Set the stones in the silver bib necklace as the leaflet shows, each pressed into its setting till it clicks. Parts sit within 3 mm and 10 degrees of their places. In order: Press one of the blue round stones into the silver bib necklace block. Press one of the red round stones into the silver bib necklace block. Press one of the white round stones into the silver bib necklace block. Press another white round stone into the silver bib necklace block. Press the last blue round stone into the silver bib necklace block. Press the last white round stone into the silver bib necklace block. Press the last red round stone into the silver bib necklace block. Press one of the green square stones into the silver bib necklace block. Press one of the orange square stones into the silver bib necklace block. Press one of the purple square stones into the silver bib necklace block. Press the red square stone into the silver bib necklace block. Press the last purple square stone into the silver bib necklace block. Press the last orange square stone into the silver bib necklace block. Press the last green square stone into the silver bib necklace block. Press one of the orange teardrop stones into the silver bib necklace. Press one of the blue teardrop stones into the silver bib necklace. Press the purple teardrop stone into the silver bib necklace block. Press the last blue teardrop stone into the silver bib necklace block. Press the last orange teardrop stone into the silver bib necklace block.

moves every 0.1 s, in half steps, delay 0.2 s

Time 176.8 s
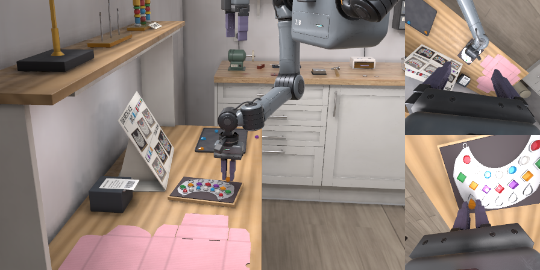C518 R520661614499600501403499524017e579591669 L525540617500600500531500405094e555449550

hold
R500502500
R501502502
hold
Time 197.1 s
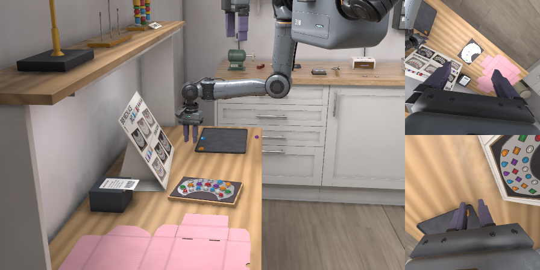C518 R485658707499600500405499533028e571592685 L525540617500600500531500405094e555449550

R589506590
R597504584500504500500
R607504575
R613506565502504499500
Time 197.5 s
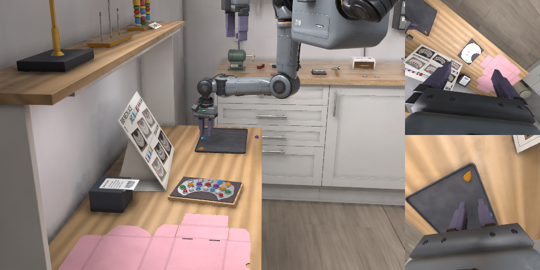C518 R502658729499600500406499535028e577593684 L525540617500600500531500405094e555449550

R613508558
R614512552501504498500
R615516550499504498500e516496490
R614520548e512498497
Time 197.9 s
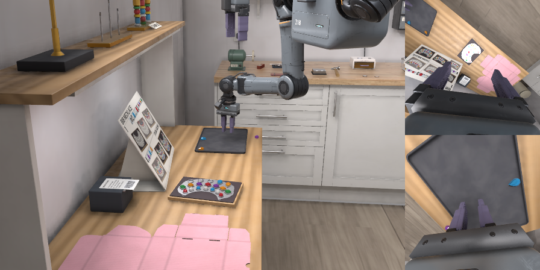C518 R528660743499600500407499538028e583592677 L525540617500600500531500405094e555449550

R602518541500502500500e511500501
R585516531500504500500
R560514521
R537512515
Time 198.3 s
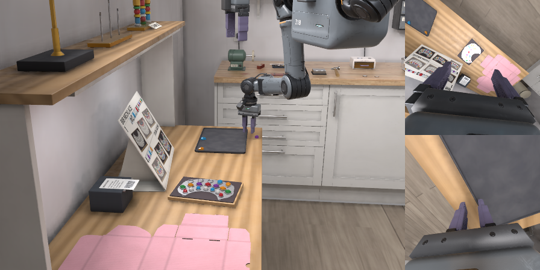C518 R551664752499600500408499540028e586591675 L525540617500600500531500405094e555449550

R519508507
R509504502
R502502499
R500502500
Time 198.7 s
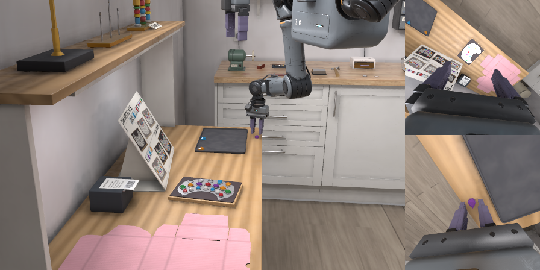C518 R559666755499600500409499540028e587591677 L525540617500600500531500405094e555449550

R500502500
hold
hold
R499506498
R497512497500502500500
